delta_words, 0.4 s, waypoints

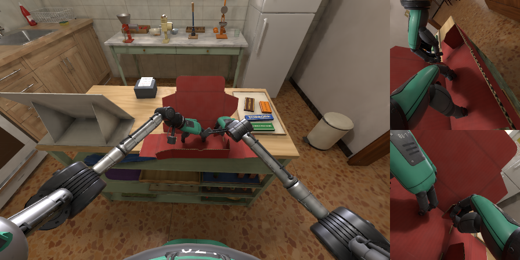R 117 527 465, -2 98 19, -10 -19 98, 0, tips 17 56 118, 23 59 124, 5 41 119, -10 43 56, -22 42 51. L -8 558 453, -1 98 18, -99 2 -12, 80, tips 15 1 124, 24 -95 125, 7 -94 125, -10 -41 66, -22 -39 60. Base. Head 2 45. Camera 1395, 0 73 68, 100 0 0

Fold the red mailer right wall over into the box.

R right 26 near 8 tipnear 3 ccw 7 tipright 1t503521485i498484494m499494496r500500500l501500501 L left 3 down 17 near 1 tipnear 1 tipleft 1 open 2t501500500i501498501m500500500r500500500l500500500 B500500500 E499500
